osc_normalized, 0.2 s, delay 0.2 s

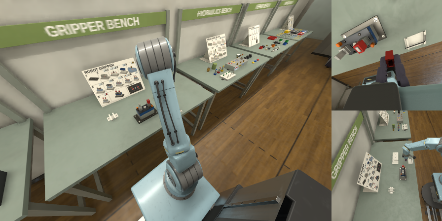R 514 -195 175, 0 0 -100, -20 -98 0, 15. Base. Camera 2 135 666, 54 -42 -73, -62 -78 0

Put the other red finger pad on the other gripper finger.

[0.076, 0.279, 0.013, -0.003, 0.001, 0.096, 1.00, 0.000, 0.000, 0.000]
